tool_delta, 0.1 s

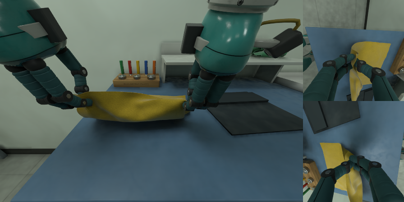R 87 113 182, 0 96 29, -9 29 -95, 0, tips 0 -5 144, 12 -2 144, -12 5 147. L -142 103 177, 10 96 25, 0 -25 97, 0, tips 0 5 145, 12 -5 146, -12 -3 147. Base. Head 0 31. Camera 1056, 0 52 85, 100 0 0

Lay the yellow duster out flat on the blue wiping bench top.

R502524513501498500500t500519489i500489494m500481490 L501475515500501500500t500479488i500516492m500518490 B500500500
